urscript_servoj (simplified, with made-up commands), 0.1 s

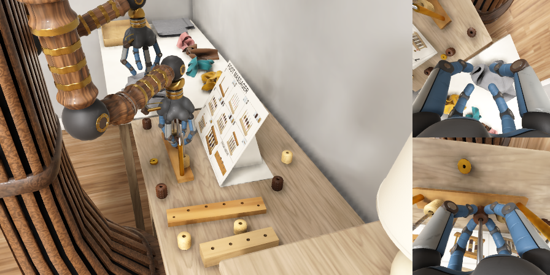R joints -7 -1 -42 92 -1 -91 -2, 375 99 57, 0 0 -100, 64 77 0, 32, tips 0 -26 178, 23 0 179, 0 26 178, -27 0 178. L joints -10 -27 32 132 15 -108 -3, 307 406 214, 0 0 -100, -98 -21 0, 59, tips 0 39 179, 39 0 179, 0 -39 179, -39 0 179. Torso joints 626. Base. Camera 176 -1028 836, 22 80 -56, 96 -27 -2
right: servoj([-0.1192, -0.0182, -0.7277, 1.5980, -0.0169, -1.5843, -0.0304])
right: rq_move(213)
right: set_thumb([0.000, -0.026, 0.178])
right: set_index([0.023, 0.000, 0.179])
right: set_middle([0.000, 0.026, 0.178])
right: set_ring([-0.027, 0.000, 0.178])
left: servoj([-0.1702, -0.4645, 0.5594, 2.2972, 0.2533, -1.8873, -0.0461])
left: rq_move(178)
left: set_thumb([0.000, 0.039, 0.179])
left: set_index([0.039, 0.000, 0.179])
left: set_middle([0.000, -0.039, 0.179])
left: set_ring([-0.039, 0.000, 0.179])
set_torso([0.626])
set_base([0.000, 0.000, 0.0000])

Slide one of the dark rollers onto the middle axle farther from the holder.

right: servoj([-0.1187, -0.0214, -0.7259, 1.5917, -0.0194, -1.5692, -0.0332])
right: rq_move(232)
right: set_thumb([0.000, -0.015, 0.173])
right: set_index([0.008, -0.001, 0.171])
right: set_middle([-0.001, 0.011, 0.171])
right: set_ring([-0.011, 0.001, 0.170])
left: set_thumb([0.000, 0.039, 0.180])
left: set_middle([0.000, -0.039, 0.178])
left: set_ring([-0.039, 0.000, 0.178])
set_base([0.000, 0.000, -0.0002])
